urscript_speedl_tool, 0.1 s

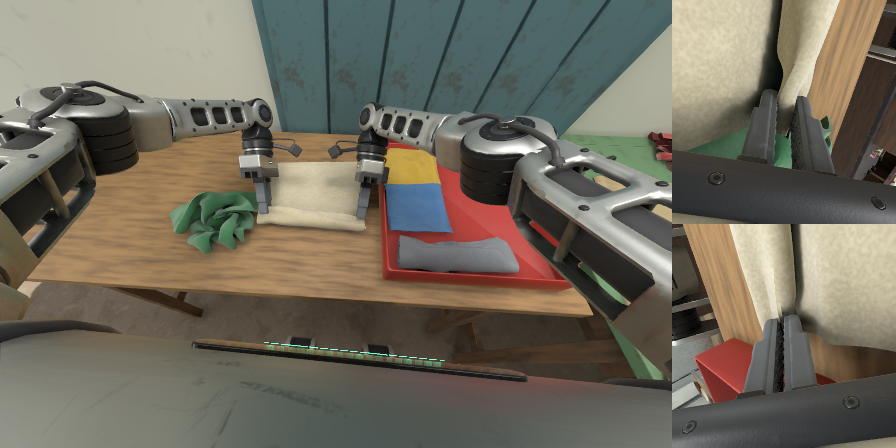R 60 439 306, -14 70 -70, 0 71 70, 4. L -171 440 321, 5 70 -72, -8 -71 -70, 13. Base. Head 5 58. Camera 1269, 0 85 53, 100 0 0

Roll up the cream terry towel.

speedl(in_tool([0.000, 0.000, 0.000, 0.00, 0.00, 0.00]), a=5) # right
rq_move(205) # right
speedl(in_tool([0.007, 0.009, -0.007, 0.00, 0.00, 0.00]), a=5) # left
rq_move(191) # left
set_base([0.000, 0.000, 0.00])
set_head([0.00, 0.00])
